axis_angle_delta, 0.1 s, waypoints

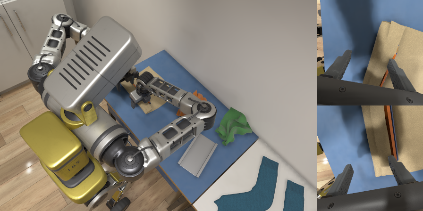R 351 28 858, 2 14 -99, 99 -14 0, 70. L 370 153 856, 0 -5 -100, 99 -14 1, 72. Base. Camera -84 -361 1789, 45 28 -85, 67 -73 11

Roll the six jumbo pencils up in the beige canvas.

right position: -0.8 0.1 -0.7; rotation: -0.48 0.78 0.41 0.2
left position: -0.7 0.2 -0.7; rotation: 0.03 1.00 -0.05 0.5
base: 0.0 0.0 0.0
